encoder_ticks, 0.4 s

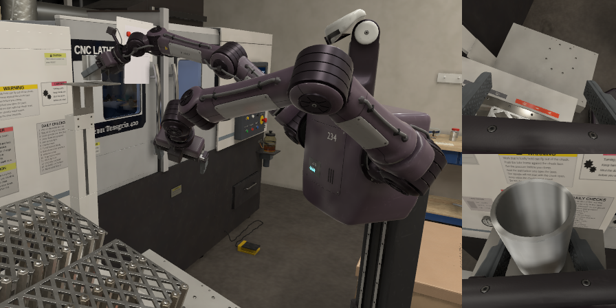R joints 134 23 123 38 35 23 30, 679 -703 1554, 73 -46 -51, -53 -85 0, 62. L joints 126 10 -120 90 -7 42 -97, 459 -187 1361, -19 -70 -69, -85 47 -25, 110. Torso joints 945. Camera 676 844 1656, -32 -92 -25, -95 32 4
3577,2312,3452,2485,2452,2314,2386,62,3483,2167,680,3070,1973,2529,940,110,945

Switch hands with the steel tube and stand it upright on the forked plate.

3576,2314,3452,2485,2451,2312,2384,52,3482,2165,680,3067,1973,2529,940,110,946
